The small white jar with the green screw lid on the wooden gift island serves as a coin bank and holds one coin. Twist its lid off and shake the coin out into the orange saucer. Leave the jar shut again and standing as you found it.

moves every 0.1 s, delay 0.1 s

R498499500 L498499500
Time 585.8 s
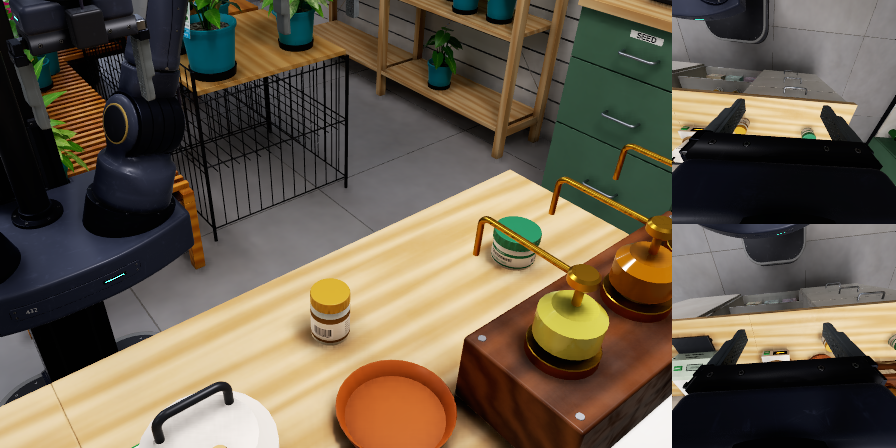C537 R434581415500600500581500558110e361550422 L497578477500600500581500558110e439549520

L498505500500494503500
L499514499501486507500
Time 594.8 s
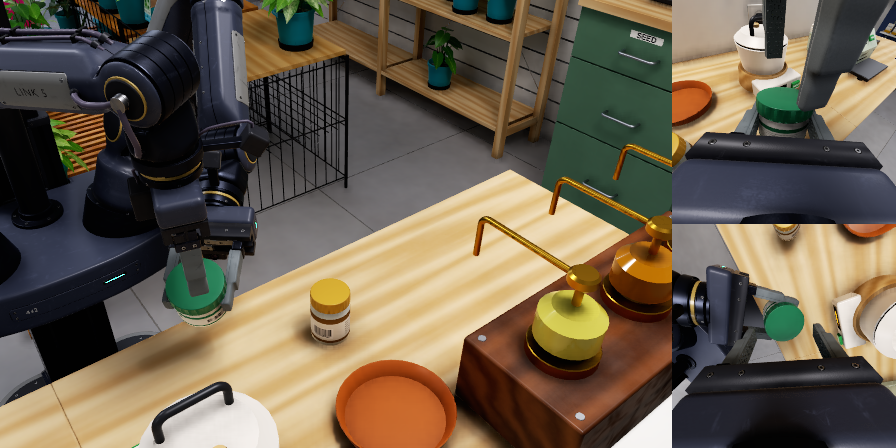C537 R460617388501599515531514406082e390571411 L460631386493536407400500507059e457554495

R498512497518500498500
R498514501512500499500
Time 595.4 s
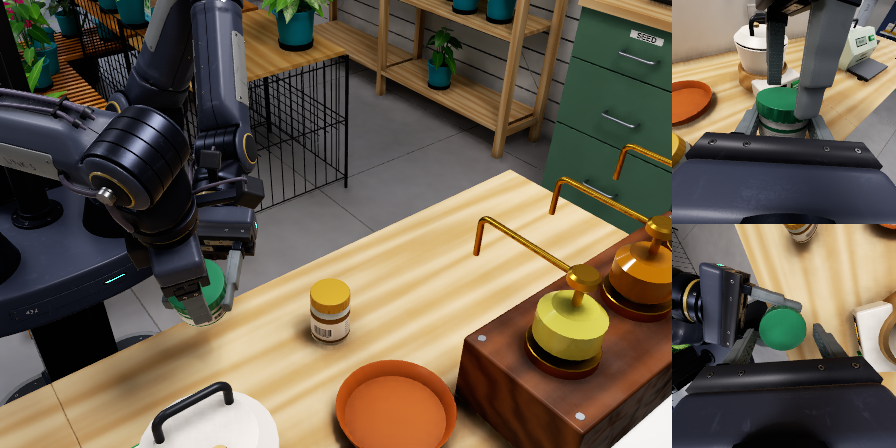C537 R460625388502594535531532411082e389574405 L460631386493536407400500507059e457554495

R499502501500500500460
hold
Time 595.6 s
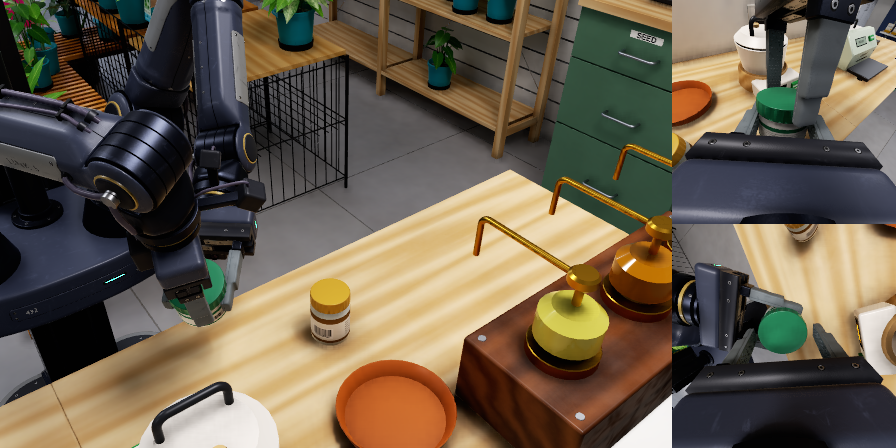C537 R460626388502594535531532411075e389574405 L460631386493536407400500507059e457554495

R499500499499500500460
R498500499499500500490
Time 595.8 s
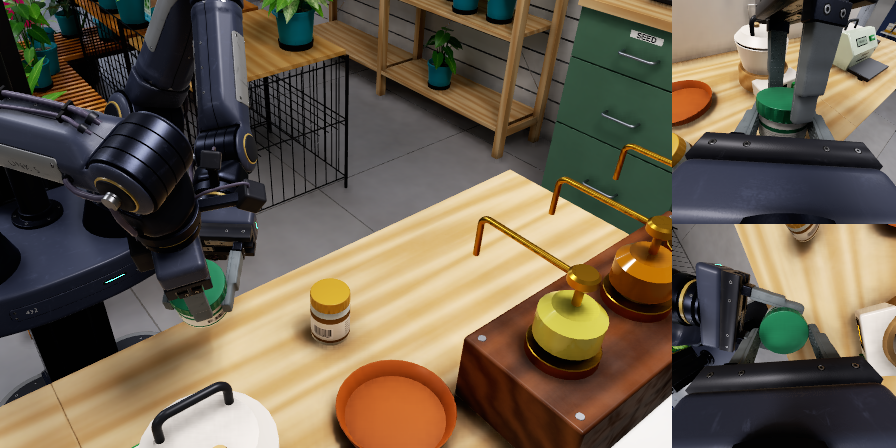C537 R460626389502594535531533411068e389574405 L460631386493536407400500507059e458554495

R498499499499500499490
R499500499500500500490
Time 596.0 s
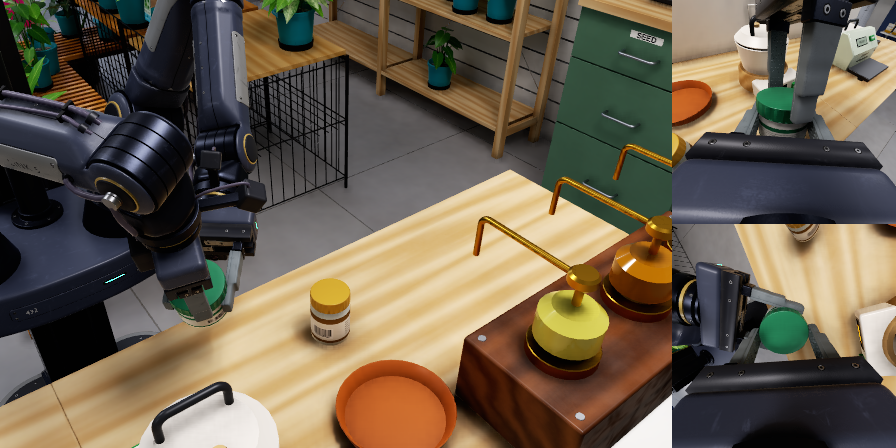C537 R460626389502594535531533411068e389574405 L460631386494536407400500507059e458554495

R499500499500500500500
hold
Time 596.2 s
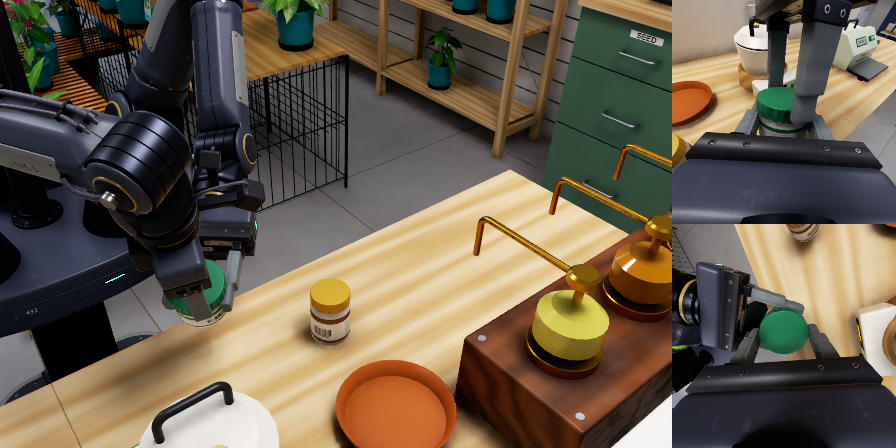C537 R460626389502594535531533411068e390574405 L460631386494536407400500507059e457554495

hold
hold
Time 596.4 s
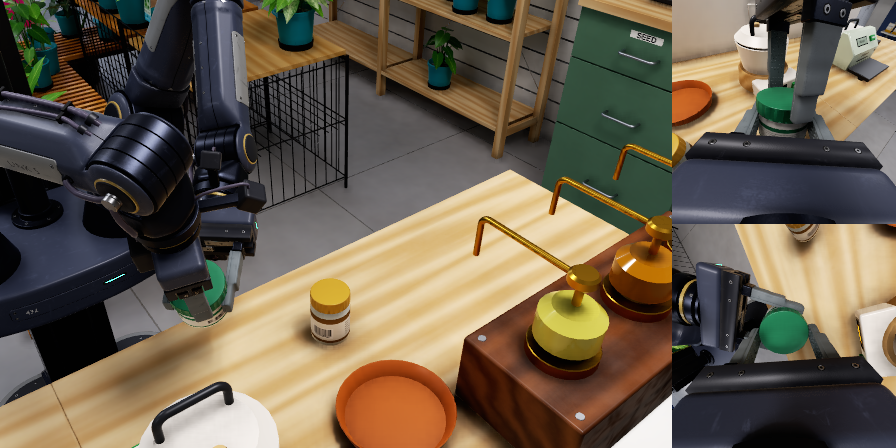C537 R460626389502594535531533411068e389574405 L460631386494536407400500507059e457554495

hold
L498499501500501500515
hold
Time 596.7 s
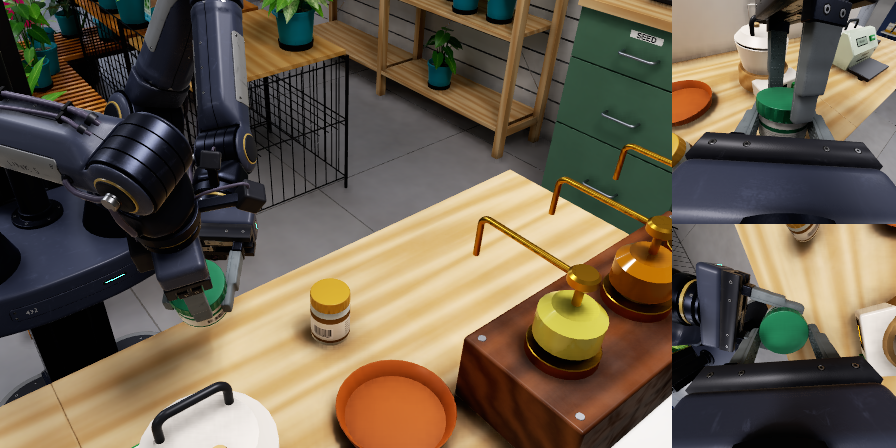C537 R460626389502594535531533411068e389574405 L460631386493536407400500507059e458554495

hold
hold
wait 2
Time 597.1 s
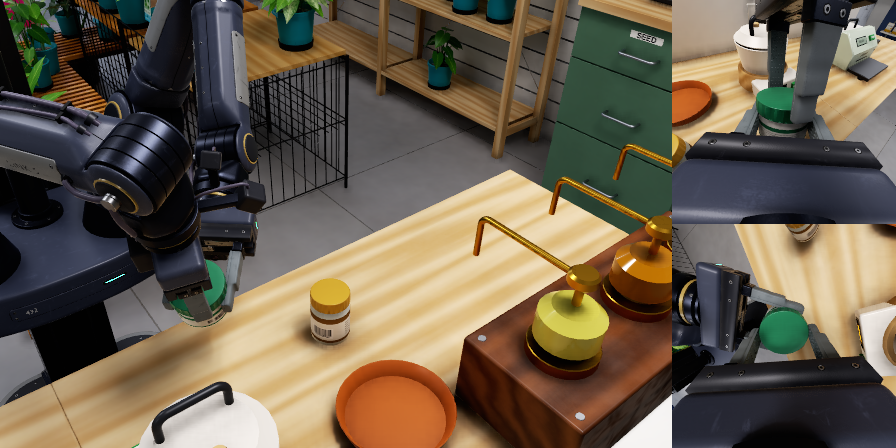C537 R460626389502593535531533411068e389574405 L460631386493536407400500507059e458554495

hold
hold
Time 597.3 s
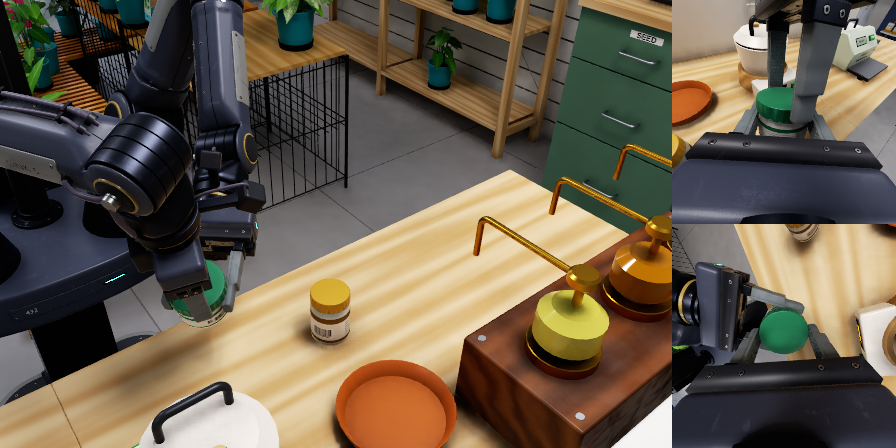C537 R460626388502594535531533411068e389574405 L460631386493536407400500508074e458554495

hold
hold
R499498501496500500500
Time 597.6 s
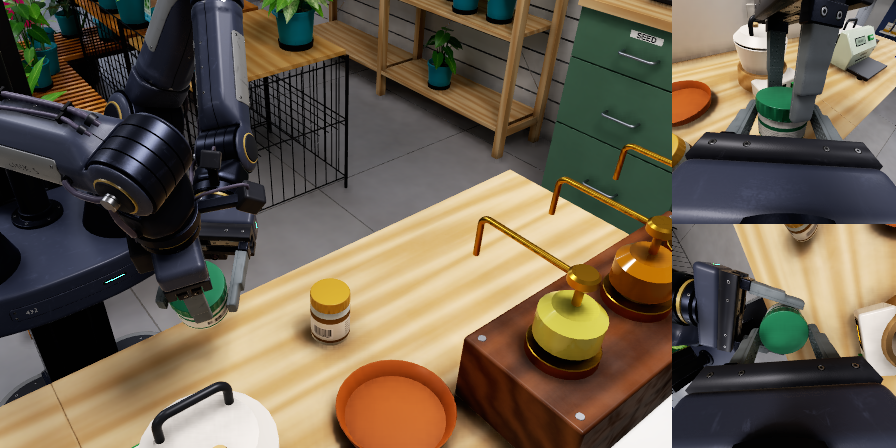C537 R460626388502594535531532411068e389574405 L460631386493536407400500508074e458554495

R499497501490500500500
R499495502485500501500
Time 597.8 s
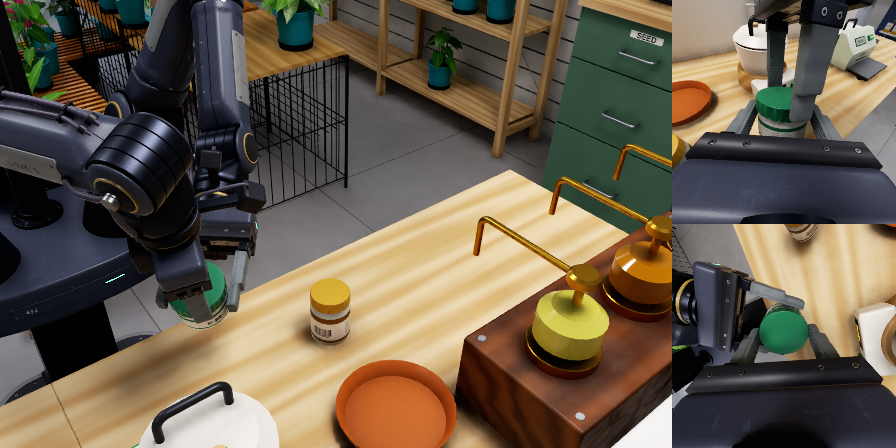C537 R460626388502594533531531410068e389574405 L460631386493536407400500508074e458554495

R499495502484500501500
R499495502483500501500
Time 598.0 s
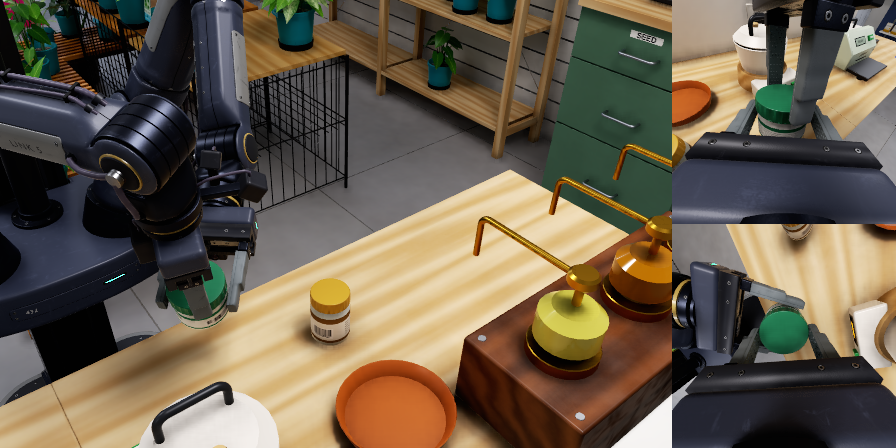C537 R460625388502597524531522407068e389571409 L460631386493536407400500508074e458554495

R499495501483500501500
R499495501487500501500
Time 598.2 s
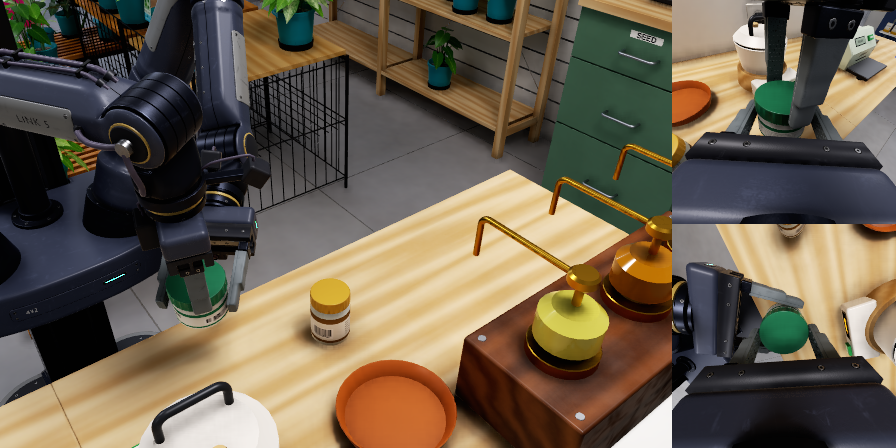C537 R460624389501600509531508405068e388566416 L460631386493536407400500508074e458554495

R499497500493500500500
hold
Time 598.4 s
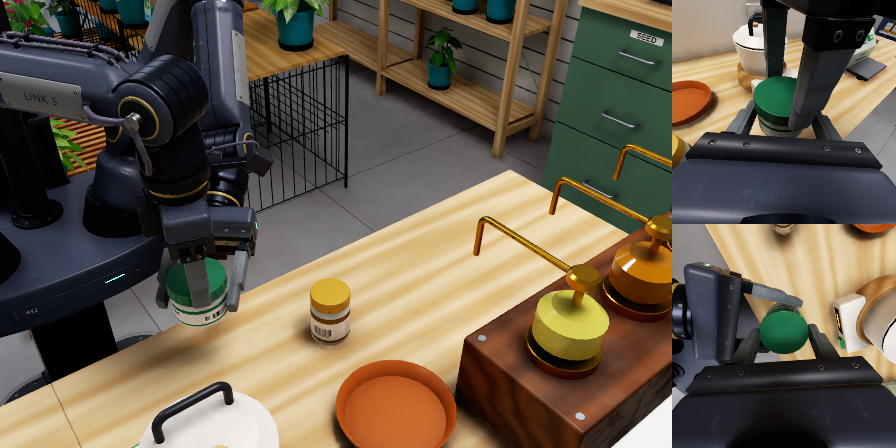C537 R461624389500600501531501405068e388566418 L460631386493536407400500508074e458554495

hold
L499499500500500500460
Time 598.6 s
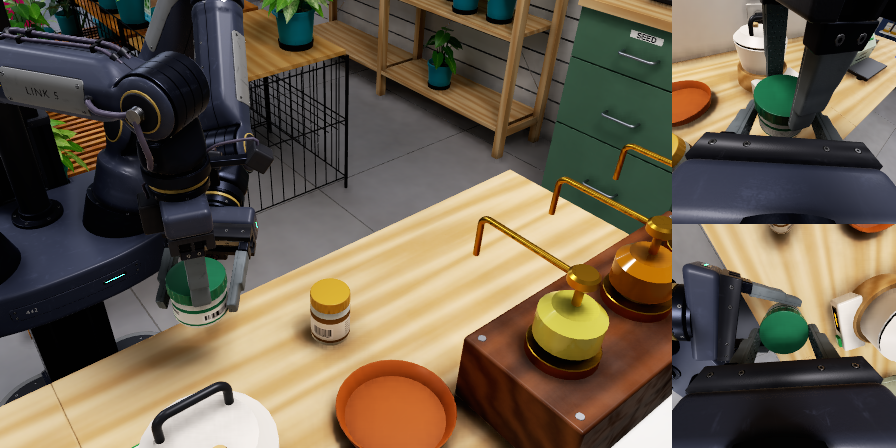C537 R460624389500600500531500405068e387565418 L460631386493536407400500508074e458554495

L499499500500500500460
L499499500500500500460
hold
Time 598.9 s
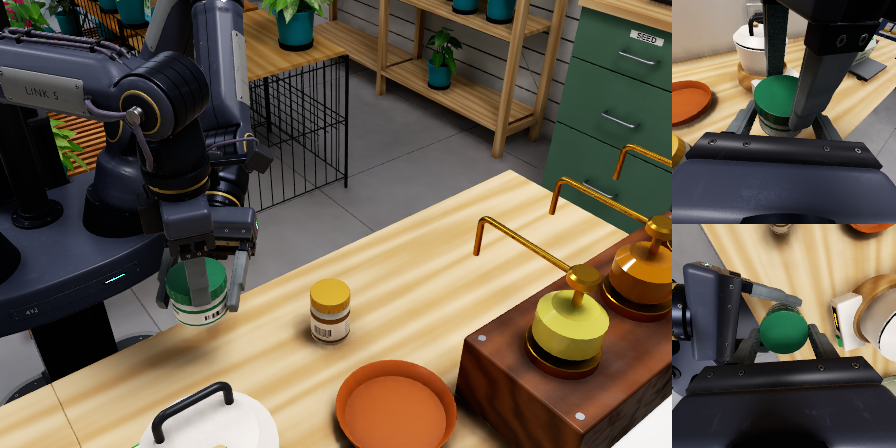C537 R460624389500600500531500405068e387565418 L460631386493536407400500508069e458554495

L498499501500500499460
L498499501500500499490
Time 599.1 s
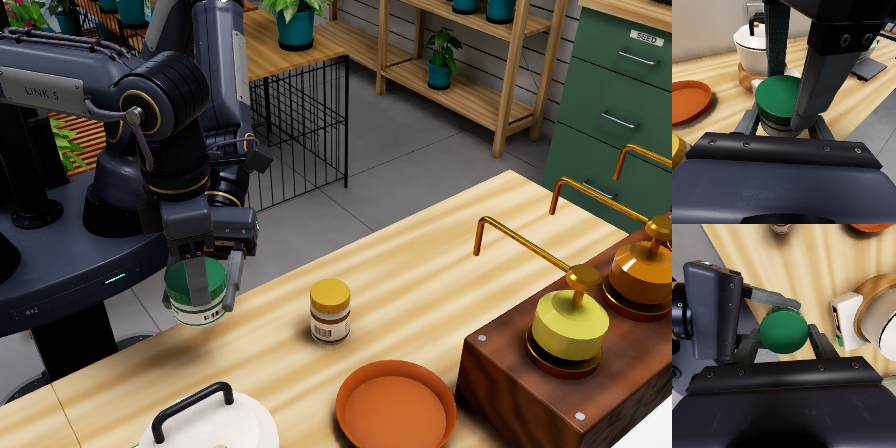C537 R460624389500600500531500405068e387565418 L461631386493536407400500508060e458554495

L497499501500500500490
L498499500500500500490
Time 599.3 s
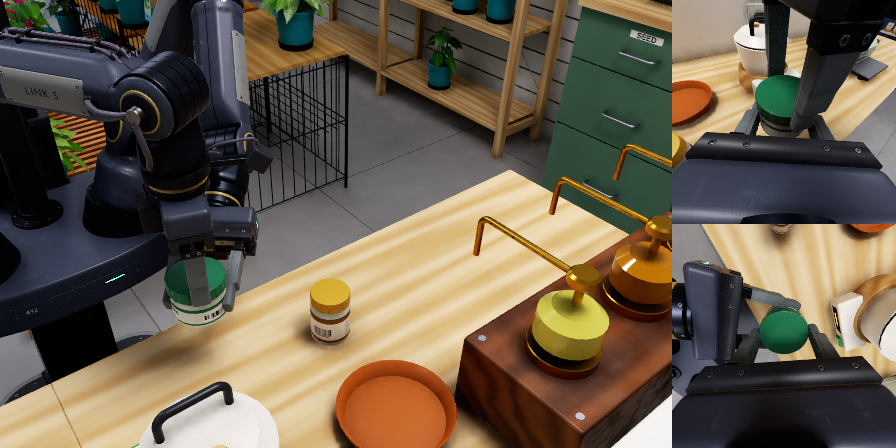C537 R460624389500600500531500405068e387565418 L460631386493536407400500507060e458554495

hold
hold
L498499501
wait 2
R499500500500493500500
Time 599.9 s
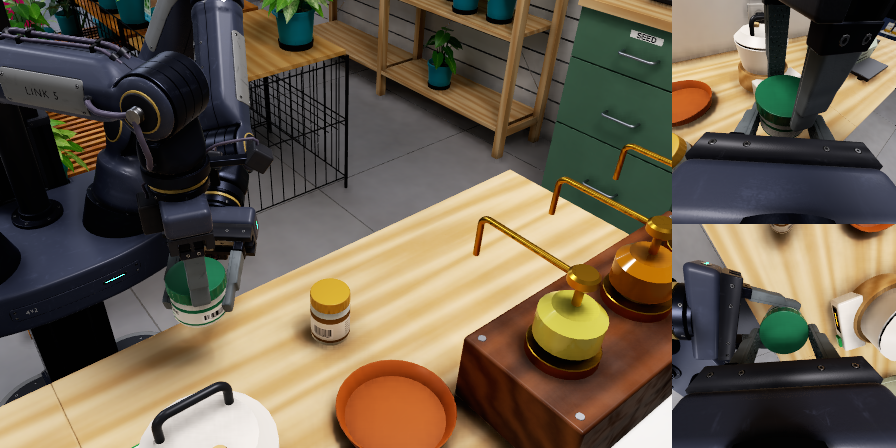C537 R460624389500600500531500405068e387565418 L460631386493536407400500507060e458554495

R499500500500484500500
R499499500500471500500
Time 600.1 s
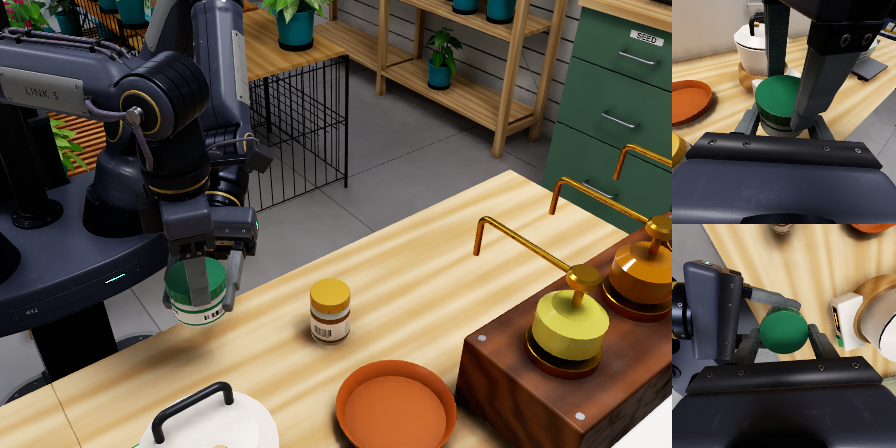C537 R461624389500600500535500406068e387566418 L461631386494537407400500506060e457554495

R498499500499462500500
R498499500500454500500
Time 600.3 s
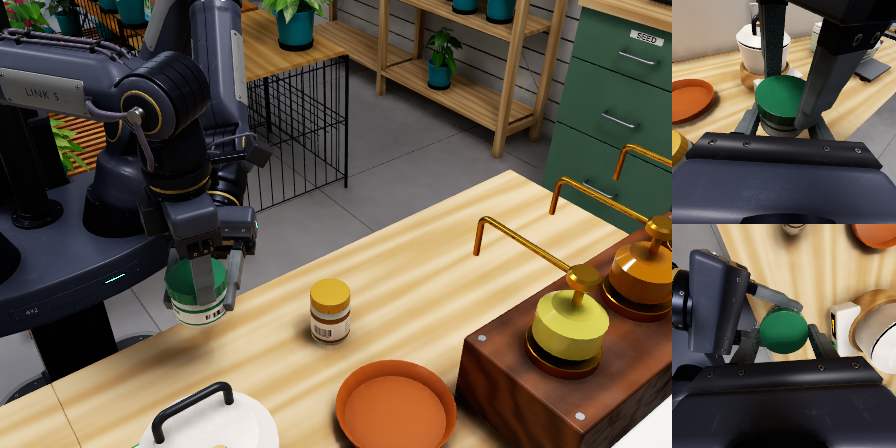C537 R461624389500600500554500416068e387566417 L461631386495537407400500505060e457554495

R498500500500447500500
R499500500500444500500
